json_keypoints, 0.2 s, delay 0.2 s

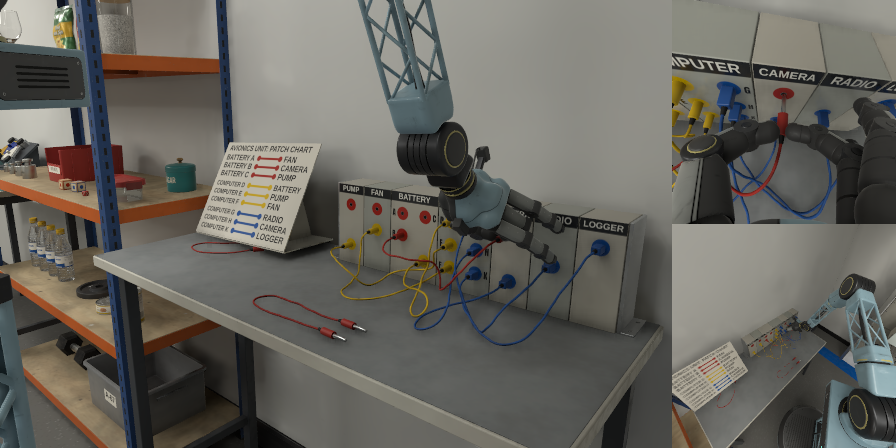R 527 -702 152, 67 -38 -64, -42 -90 11, 6, tips 0 -17 159, 30 93 177, 0 12 161, -30 94 176. Base. Camera -469 -713 412, 92 31 -24, 32 -95 -1
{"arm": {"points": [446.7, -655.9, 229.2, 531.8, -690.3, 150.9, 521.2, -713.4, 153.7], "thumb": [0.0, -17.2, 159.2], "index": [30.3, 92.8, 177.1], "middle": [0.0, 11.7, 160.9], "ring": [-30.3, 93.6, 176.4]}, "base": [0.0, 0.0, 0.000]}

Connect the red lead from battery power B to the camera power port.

{"arm": {"points": [452.6, -658.9, 229.1, 536.6, -695.9, 151.1, 528.3, -713.9, 153.3], "thumb": [0.0, -7.1, 153.1], "index": [30.3, 94.0, 176.5], "middle": [0.0, -6.2, 148.9], "ring": [-30.3, 94.0, 176.1]}}
